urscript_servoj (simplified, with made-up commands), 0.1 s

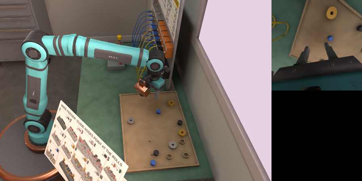R joints 30 11 88 0 81 129, 672 -355 106, 0 0 -100, 36 -93 0, 52. Base. Camera 192 -1101 1018, 32 63 -71, 90 -44 2
servoj([0.5256, 0.1886, 1.5413, 0.0004, 1.4124, 2.2528])
rq_move(135)
set_base([0.000, 0.000, 0.0000])

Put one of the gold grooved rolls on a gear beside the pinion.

servoj([0.5131, 0.3002, 1.4045, -0.0047, 1.4322, 2.3010])
set_base([0.000, 0.000, 0.0001])
